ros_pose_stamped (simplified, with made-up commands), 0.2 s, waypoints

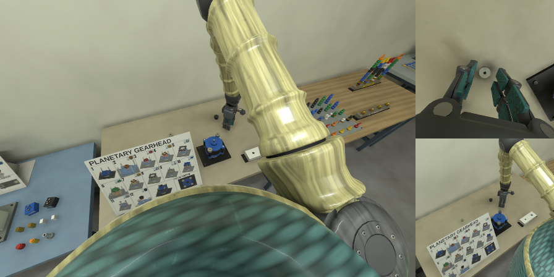R 691 -394 44, 0 0 -100, -61 79 0, 40. Base. Head -21 53. Camera 119 -27 792, 55 -22 -80, -37 -93 0
pose: {position: {x: 0.6915, y: -0.3944, z: 0.0437}, orientation: {x: -0.322, y: 0.947, z: 0.002, w: 0.001}}
gripper: {position: 0.0404}
base: {forward: 0.0000, left: 0.0000, turn_left: 0.000}
head: {pan: -0.375, tilt: 0.933}

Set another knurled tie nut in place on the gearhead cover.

pose: {position: {x: 0.6914, y: -0.3950, z: 0.0228}, orientation: {x: -0.322, y: 0.947, z: 0.004, w: 0.001}}
base: {forward: 0.0000, left: 0.0001, turn_left: 0.000}
